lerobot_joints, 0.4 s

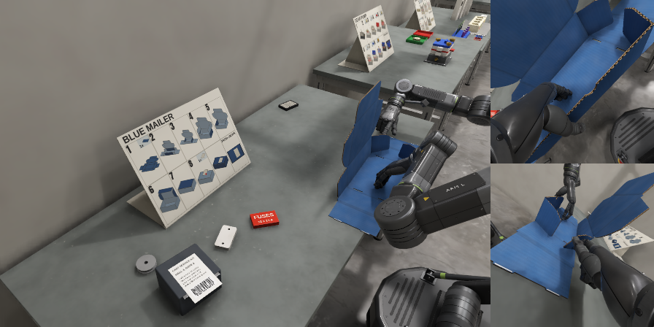R joints 36 40 -24 72 100 -87 -84, 466 -253 791, 0 30 -95, 0 95 30, 0, tips 56 104 74, 25 142 98, 5 40 64, -10 38 59, -24 37 54. L joints 52 32 -79 132 30 -98 77, 312 55 807, -18 4 -98, -96 18 19, 71, tips 20 -18 127, 21 -104 125, 4 -103 124, -13 -107 122, -28 -104 102. Torso joints 270. Base. Camera 198 1049 1550, 48 -64 -60, -79 -61 1
{"right_j1.pos": 35.6, "right_j2.pos": 39.9, "right_j3.pos": -23.7, "right_j4.pos": 72.5, "right_j5.pos": 99.5, "right_j6.pos": -87.4, "right_j7.pos": -83.7, "right_grip.pos": 0, "right_thumb_x.pos": 55.6, "right_thumb_y.pos": 103.5, "right_thumb_z.pos": 74.3, "right_index_x.pos": 25.1, "right_index_y.pos": 142.2, "right_index_z.pos": 98.1, "right_middle_x.pos": 5.1, "right_middle_y.pos": 39.8, "right_middle_z.pos": 63.9, "right_ring_x.pos": -10.0, "right_ring_y.pos": 37.7, "right_ring_z.pos": 58.8, "right_little_x.pos": -24.0, "right_little_y.pos": 36.8, "right_little_z.pos": 54.4, "left_j1.pos": 52.5, "left_j2.pos": 32.3, "left_j3.pos": -79.4, "left_j4.pos": 131.8, "left_j5.pos": 29.7, "left_j6.pos": -97.6, "left_j7.pos": 77.0, "left_grip.pos": 74, "left_thumb_x.pos": 19.5, "left_thumb_y.pos": -17.6, "left_thumb_z.pos": 126.9, "left_index_x.pos": 21.1, "left_index_y.pos": -104.3, "left_index_z.pos": 124.7, "left_middle_x.pos": 3.9, "left_middle_y.pos": -103.1, "left_middle_z.pos": 124.4, "left_ring_x.pos": -12.5, "left_ring_y.pos": -106.8, "left_ring_z.pos": 121.8, "left_little_x.pos": -28.3, "left_little_y.pos": -104.4, "left_little_z.pos": 102.2, "t1.pos": 270.5, "forward.pos": 0.0, "left.pos": 0.0, "turn_left.pos": 0.0}

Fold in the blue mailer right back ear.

{"right_j1.pos": 32.1, "right_j2.pos": 40.3, "right_j3.pos": -23.2, "right_j4.pos": 81.0, "right_j5.pos": 98.9, "right_j6.pos": -83.9, "right_j7.pos": -77.5, "right_grip.pos": 0, "right_thumb_x.pos": 55.9, "right_thumb_y.pos": 103.3, "right_thumb_z.pos": 74.3, "right_index_x.pos": 26.7, "right_index_y.pos": 143.8, "right_index_z.pos": 96.4, "right_middle_x.pos": 5.1, "right_middle_y.pos": 39.8, "right_middle_z.pos": 63.8, "right_ring_x.pos": -10.0, "right_ring_y.pos": 37.8, "right_ring_z.pos": 58.9, "right_little_x.pos": -24.0, "right_little_y.pos": 36.9, "right_little_z.pos": 54.4, "left_j1.pos": 52.1, "left_j2.pos": 32.3, "left_j3.pos": -79.2, "left_j4.pos": 130.4, "left_j5.pos": 31.6, "left_j6.pos": -96.9, "left_j7.pos": 76.3, "left_grip.pos": 75, "left_thumb_x.pos": 19.8, "left_thumb_y.pos": -18.4, "left_thumb_z.pos": 126.9, "left_index_x.pos": 21.0, "left_index_y.pos": -105.7, "left_index_z.pos": 124.4, "left_middle_x.pos": 3.6, "left_middle_y.pos": -106.2, "left_middle_z.pos": 124.9, "left_ring_x.pos": -12.5, "left_ring_y.pos": -107.3, "left_ring_z.pos": 121.8, "left_little_x.pos": -28.2, "left_little_y.pos": -104.0, "left_little_z.pos": 102.5, "t1.pos": 270.1, "forward.pos": 0.0, "left.pos": 0.0, "turn_left.pos": 0.0}
